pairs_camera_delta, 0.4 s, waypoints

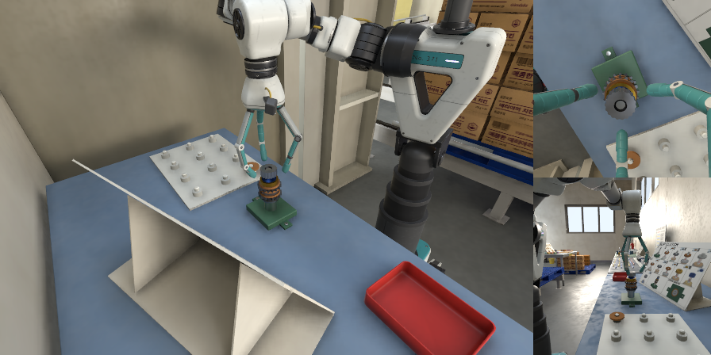R 2 -27 649, 6 82 57, -95 -14 30, 68, tips 0 -40 200, 35 20 200, -35 20 200. Base. Camera 490, -6 -82 -57

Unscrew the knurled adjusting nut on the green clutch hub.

position x=+1 y=+7 z=+5 rotation rx=-0.1 ry=+0.0 rz=+0.1 grip=-1 thumb thumb_x=+0 thumb_y=+0 thumb_z=+0 index index_x=+0 index_y=+0 index_z=-1 middle middle_x=+0 middle_y=+0 middle_z=-1 | base forward=+0 left=+0 turn_left=+0.0
